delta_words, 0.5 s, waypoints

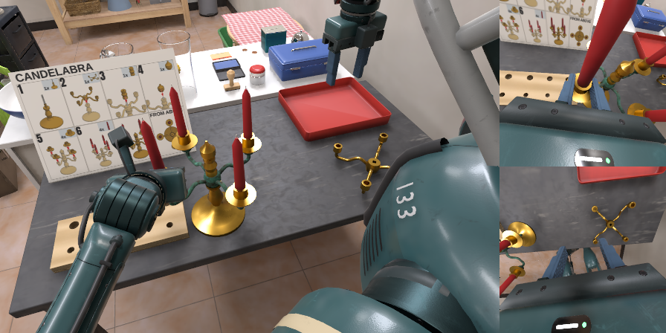R 196 338 607, 0 100 0, 91 0 41, 60. L -178 415 394, -10 57 81, 99 0 12, 27. Base. Camera 635, -2 71 70, 100 3 0

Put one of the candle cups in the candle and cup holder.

R right 0 L left 87 down 9 near 16 ccw 3 close 27
